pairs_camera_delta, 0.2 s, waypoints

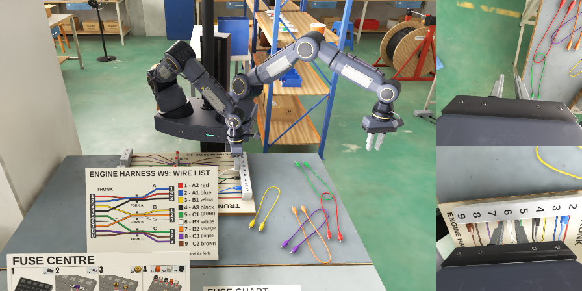R 79 83 1417, 6 85 52, 1 52 -85, 23. L 580 4 1244, 0 85 52, -100 4 -7, 23. Base. Camera 878, 0 -85 -52

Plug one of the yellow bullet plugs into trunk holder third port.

R: position x=-10 y=-39 z=-21 rotation rx=+0.1 ry=+0.8 rz=+0.6 grip=-1 | L: position x=-53 y=+24 z=-15 rotation rx=+0.1 ry=+3.0 rz=+1.9 | base forward=+0 left=+0 turn_left=+0.0
